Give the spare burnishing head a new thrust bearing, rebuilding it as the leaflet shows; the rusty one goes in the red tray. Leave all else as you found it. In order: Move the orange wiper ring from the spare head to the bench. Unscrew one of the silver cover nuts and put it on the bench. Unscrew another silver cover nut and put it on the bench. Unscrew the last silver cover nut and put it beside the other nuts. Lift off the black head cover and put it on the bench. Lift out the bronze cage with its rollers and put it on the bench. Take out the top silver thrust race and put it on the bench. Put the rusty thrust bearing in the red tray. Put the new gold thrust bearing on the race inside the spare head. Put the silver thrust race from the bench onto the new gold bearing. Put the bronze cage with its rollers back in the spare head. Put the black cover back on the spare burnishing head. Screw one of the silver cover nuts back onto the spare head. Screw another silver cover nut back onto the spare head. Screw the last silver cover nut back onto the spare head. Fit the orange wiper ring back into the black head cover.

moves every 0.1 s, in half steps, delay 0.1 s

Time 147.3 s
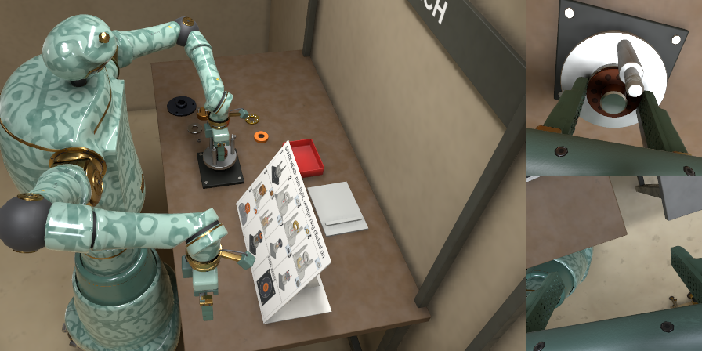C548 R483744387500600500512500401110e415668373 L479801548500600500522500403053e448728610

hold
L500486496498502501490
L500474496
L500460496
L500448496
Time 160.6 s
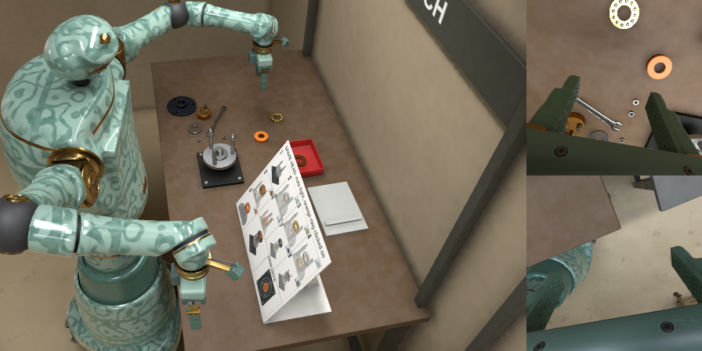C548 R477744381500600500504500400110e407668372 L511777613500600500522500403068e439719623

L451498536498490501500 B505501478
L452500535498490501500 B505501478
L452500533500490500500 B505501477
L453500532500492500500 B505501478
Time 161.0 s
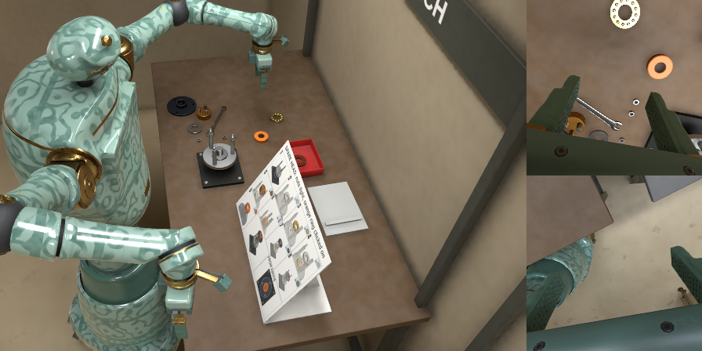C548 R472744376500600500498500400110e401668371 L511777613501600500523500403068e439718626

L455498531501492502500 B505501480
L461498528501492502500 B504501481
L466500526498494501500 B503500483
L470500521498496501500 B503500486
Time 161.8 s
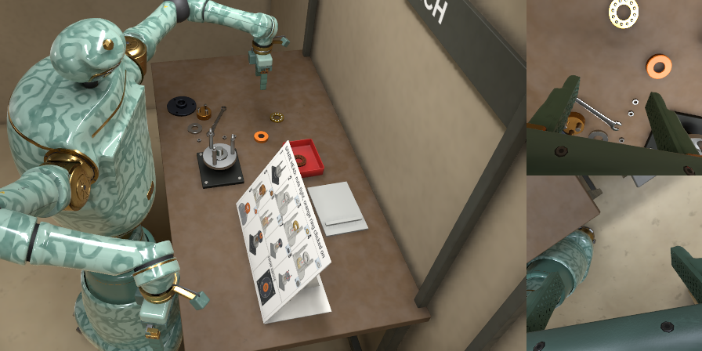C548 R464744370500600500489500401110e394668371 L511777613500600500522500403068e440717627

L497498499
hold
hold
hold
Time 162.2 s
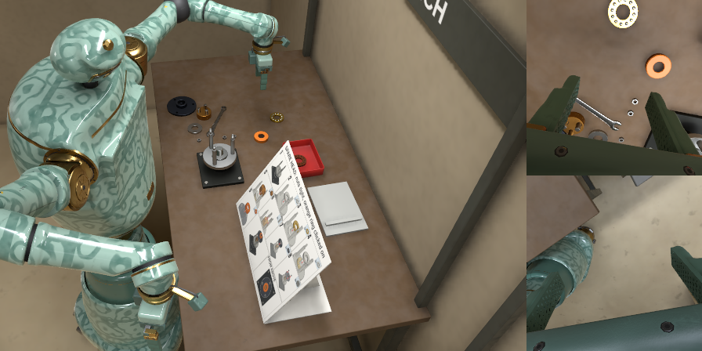C548 R463744370500600500488500401110e394668371 L511777613500600500522500402068e440717627

hold
hold
L510500502
L522500505
L544500507
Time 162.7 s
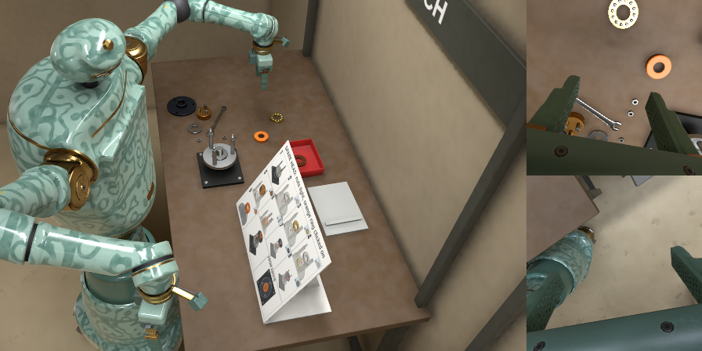C548 R463744370500600500489500401110e394668371 L512777613500600500522500402068e442718626

L563500509
L570508510
L565522510
L546544508
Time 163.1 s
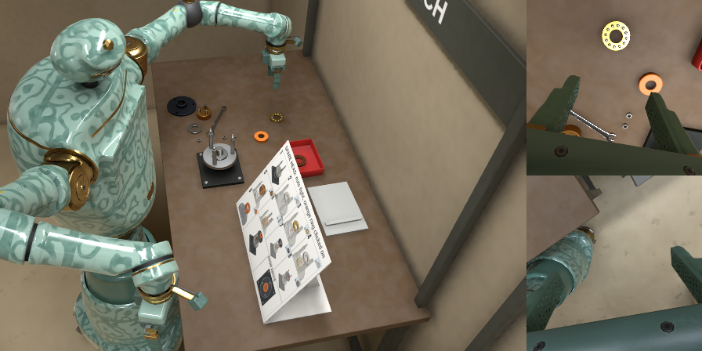C548 R463744370500600500489500401110e394668371 L525778615500600499522499402068e455720620

L525566505
L511584504
L503592501
L498586501
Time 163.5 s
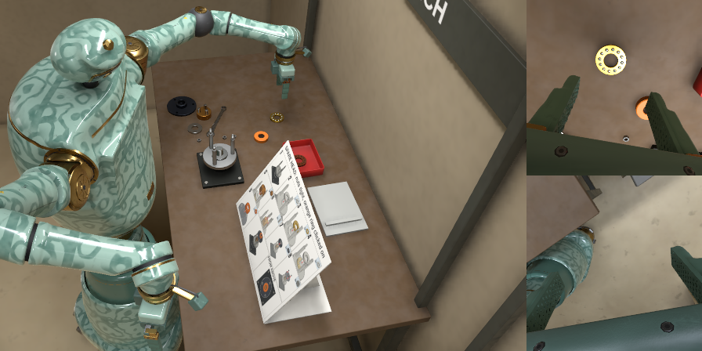C548 R463744370500600500489500401110e394668371 L530793616499600500522500402068e460726616

L498574501
L498554501
L500532500
L500514500
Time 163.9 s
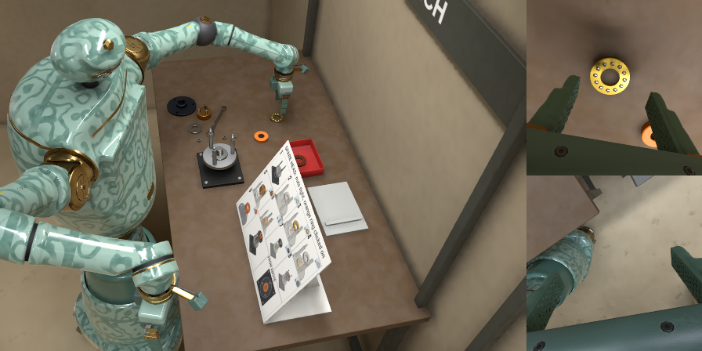C548 R463744370500600500489500401110e394668371 L530808616500600500522500402068e462731614

hold
hold
hold
L494510501
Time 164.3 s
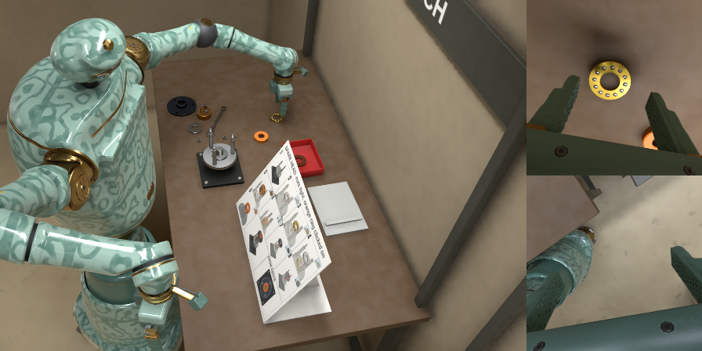C548 R463744370500600500489500401110e394668371 L530809616500600500522500402068e462731614

L489524501
L487538502
L489546501
L494542501
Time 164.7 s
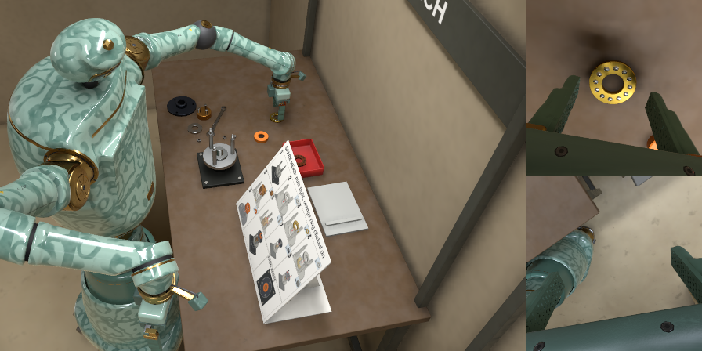C548 R463744370500600500489500401110e394668371 L528816616500600500522500402068e461734613

L497532499e509508491
L498518501
hold
hold
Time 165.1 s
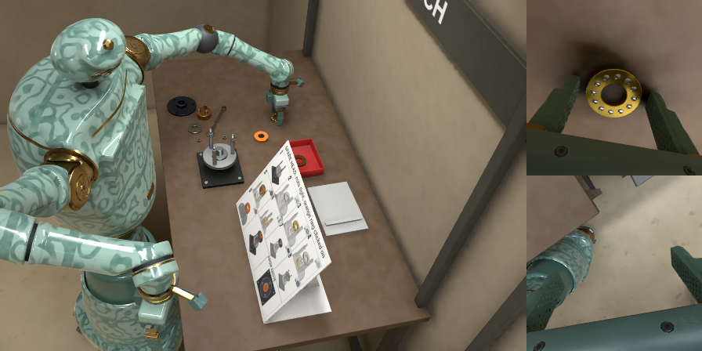C548 R463744370500600500489500401110e394668371 L528821616500600500522500402068e462736612

L500498500500500500460
L500498500500500500460
L500498500500500500460
L498498501500500500490
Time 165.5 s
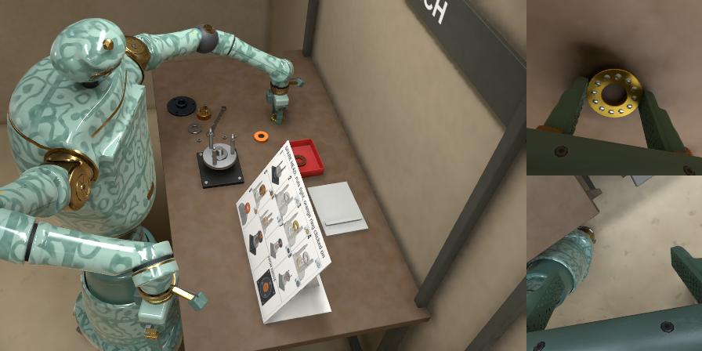C548 R463744370500600500489500401110e394668371 L528821616500600500522500402053e462736612

L500498500500500500490
L500500500500500500490
hold
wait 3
L498486501
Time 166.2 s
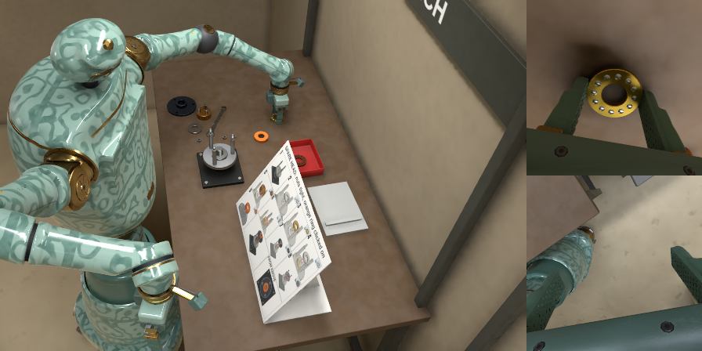C548 R463744370500600500489500401110e394668371 L528821616500600500522500402053e462736612

L497470499
L498444496
L494424492
L483416475
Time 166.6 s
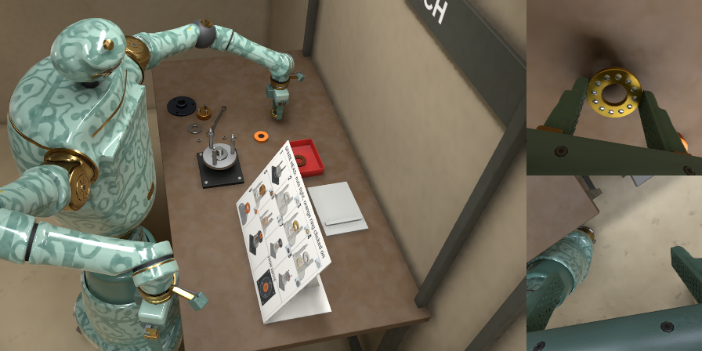C548 R463744370500600500489500401110e394668371 L527810616500600500522500402053e459730616

L468422453
L453438436
L444450423
L441456418499500503500
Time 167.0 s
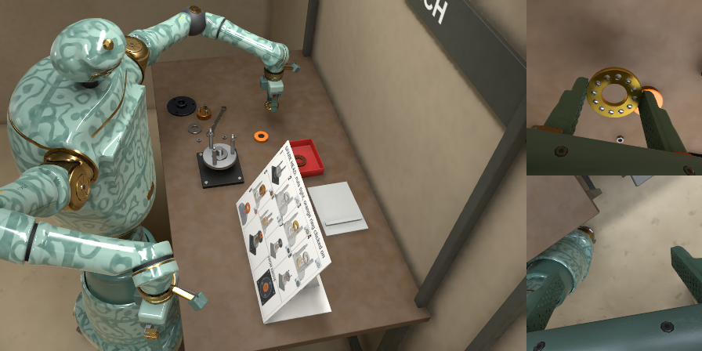C548 R463744370500600500488500401110e394668371 L519796603501600500522500402053e451724622

L441456418
L441458418
L442458415
L442458415
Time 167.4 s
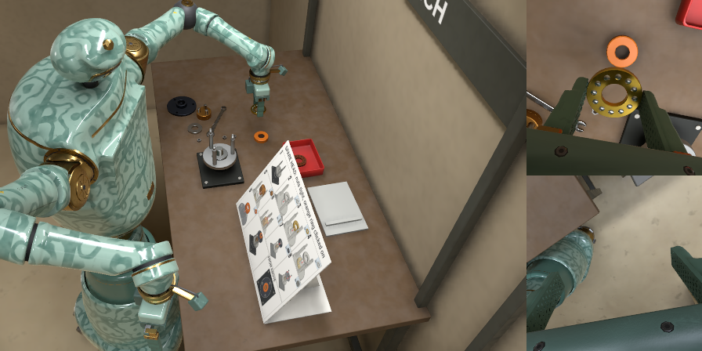C548 R463744370500600500489500401110e394668371 L507787585501600500522500402053e447721624

L441458418
L447460424
L453464432
L464474451
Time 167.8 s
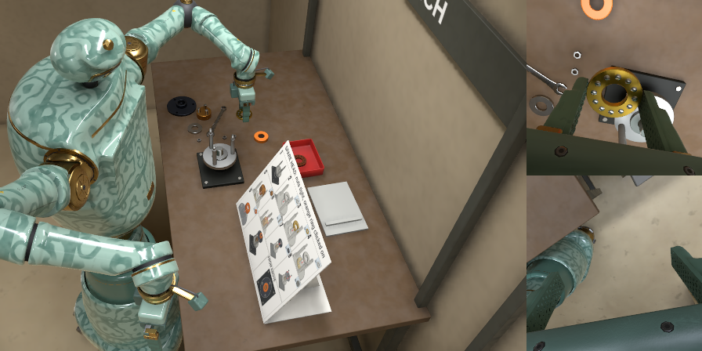C548 R463744370500600500489500401110e394668371 L495779569501600500522500402053e448719624

L478484469
L488492484
hold
hold
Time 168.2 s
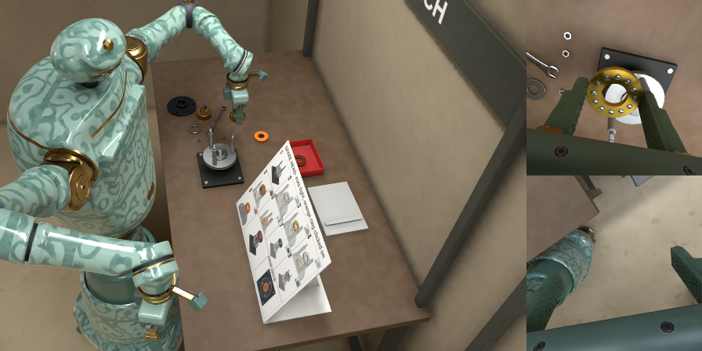C548 R463744370500600500489500401110e394668371 L492777565500600500522500402053e450719623

hold
L501500497
L504500496500502500500 B500500503
L508500494 B499499506
L511498490500504500500 B498499509
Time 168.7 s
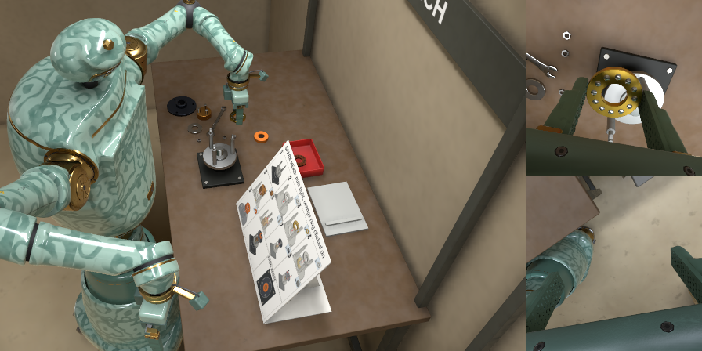C548 R464744370500600500489500401110e395668371 L493777565500600500522500402053e450719623

L513498487502504499500e522494489 B498499511
L517498485500506500500 B498499514
L522498480500506500500 B498498517
L522500478500508500500 B498498519
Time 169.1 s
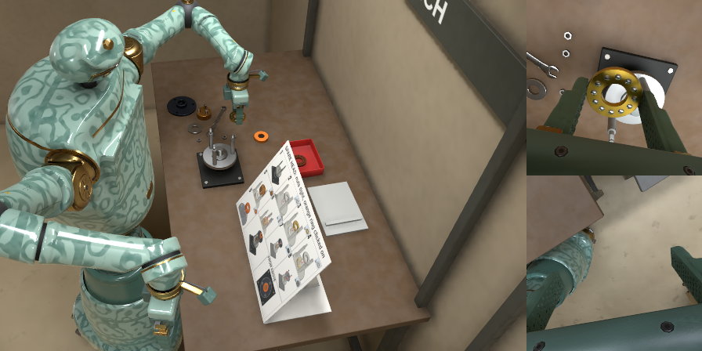C548 R468744373500600500493500400110e399668371 L493777565500600500522500402053e449719622

L524498477499508498500 B497498520
L526498476499508498500 B497497521
L525498474500508500500 B497497523
L529500472500508500500 B496498523
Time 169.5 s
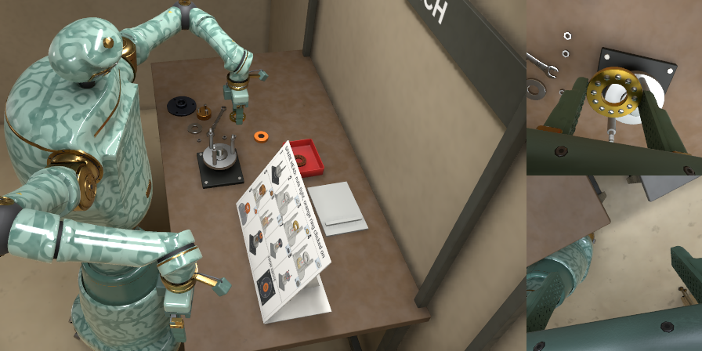C548 R475744376500600500500500400110e405668371 L492777565500600500522500403053e446719620

L530500474500510500500 B496498523
L526498476499510498500 B497497523
L525498474499508498500 B497497522
L526498476500506500500 B497498520
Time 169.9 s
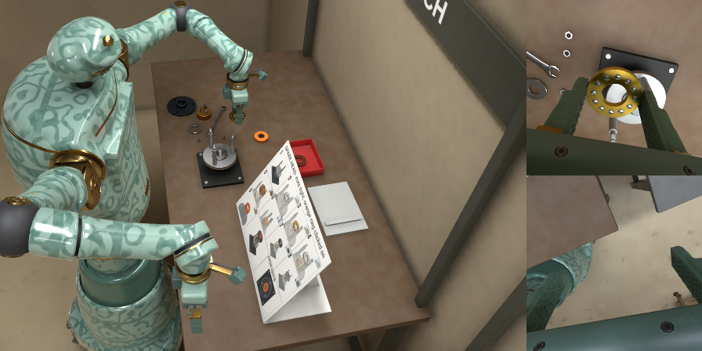C548 R481744381500600500507500400110e412668371 L492777565500600500522500403053e443720618

L522498478500506500500 B497498519
L520498481499506498500 B498498517
L517498485501506497500 B498499515
L513500487502506499500 B498499512
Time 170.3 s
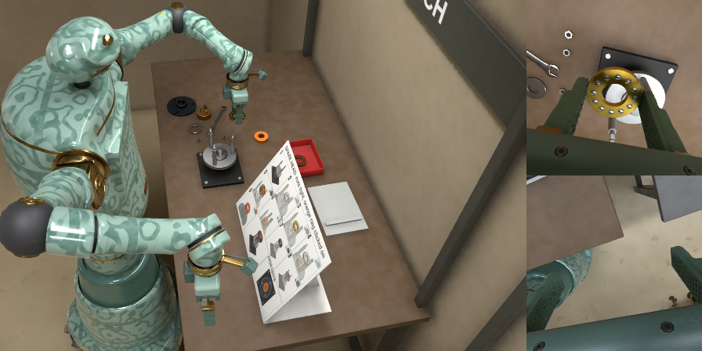C548 R486744385500600500512500401110e417668371 L492777566500600500523500403053e441720617

L511500490500504500500 B499499509
L508498494 B499499506
B499500503
hold
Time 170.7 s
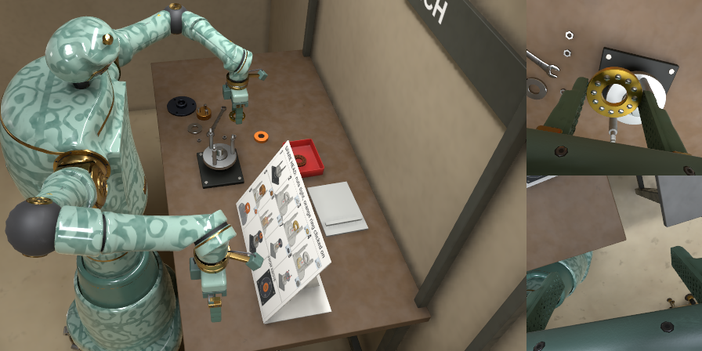C548 R487744387500600500514500401110e419668371 L492777566500600500523500403053e440721616

hold
hold
hold
L492498488
L481498476
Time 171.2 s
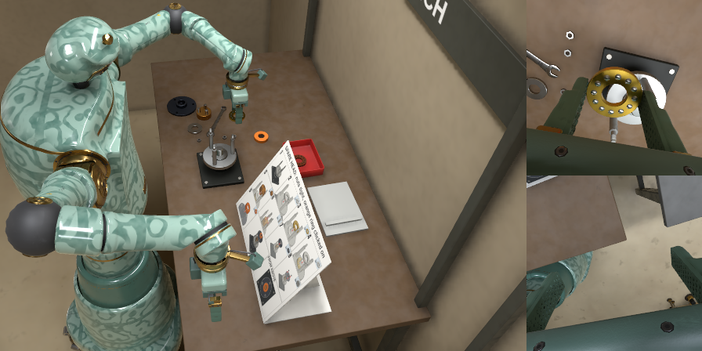C548 R487744387500600500514500401110e419668371 L492777566500600500523500403053e440720616

L464498455
L451498437500502500500
L448500432
L456502439
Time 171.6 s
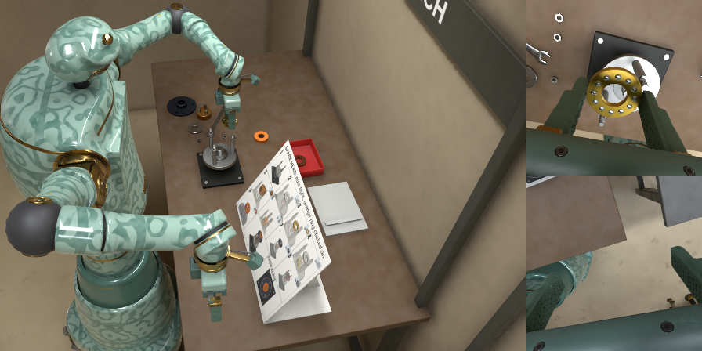C548 R487744387500600500514500401110e419668371 L484777555501600500522500403053e443719614

L472508461
L486514480
L493512495
L497504499
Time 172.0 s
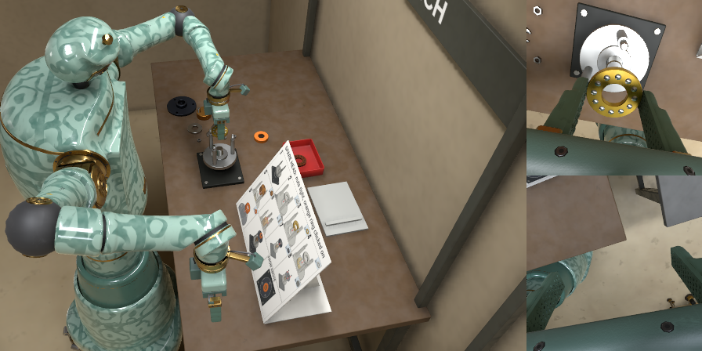C548 R487744387500600500514500401110e419668371 L479779547500600500522500403053e445720612

hold
hold
L500512500
L500530500
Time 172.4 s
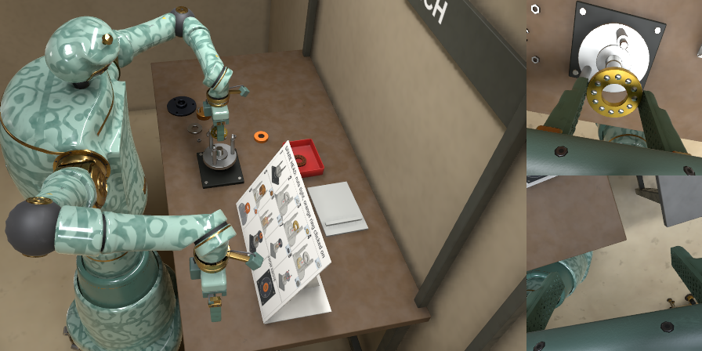C548 R487744387500600500514500401110e419668371 L479780547500600500522500403053e445721611

L500550500
L498562501
L498554501500500500500
L500536500
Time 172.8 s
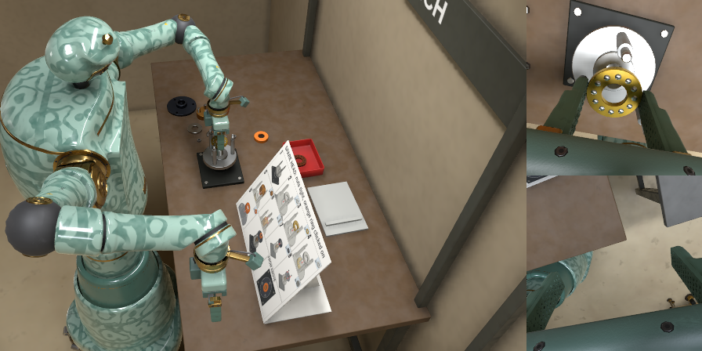C548 R487744387500600500514500401110e419668371 L479792548500600500522500403053e445728611

L500518500
hold
hold
hold
L498500501
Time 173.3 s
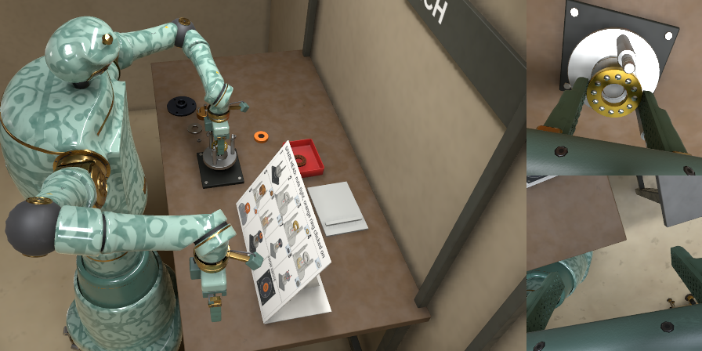C548 R487744387500600500514500401110e419668371 L479794548500600500522500403053e445730610

L498504501
L500508500
L500510500
L498510501
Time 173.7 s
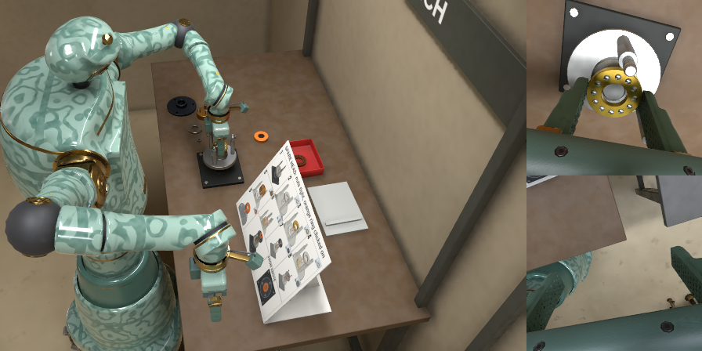C548 R487744387500600500514500401110e419668371 L479796548500600500522500403053e445731610

L498510501
L500510500
L500510500
L499510498
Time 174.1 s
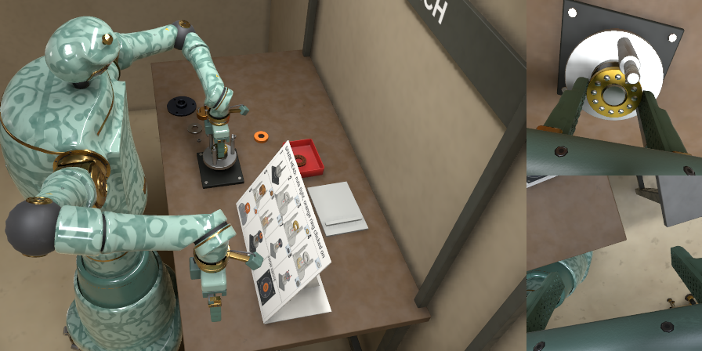C548 R487744387500600500514500401110e419668371 L479798548500600500522500403053e445732610

L499510498
L500508500
L500508500
L500508500
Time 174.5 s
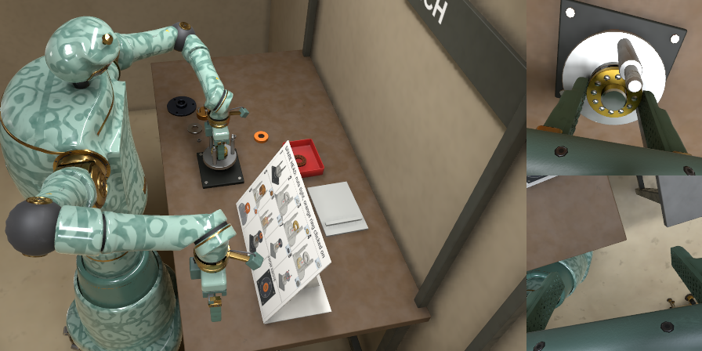C548 R487744387500600500514500401110e419668371 L479801548500600500522500403053e444733610

L500506500
L500504500
hold
hold
L500502500500500500516
